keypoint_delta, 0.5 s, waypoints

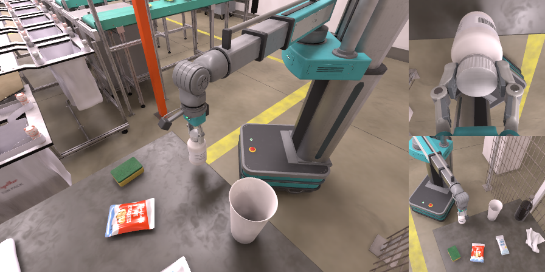R -39 429 432, 0 100 0, -64 0 77, 36. Camera 593, -2 70 71, 100 3 0

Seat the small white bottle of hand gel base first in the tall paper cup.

R500372500477500526522500473
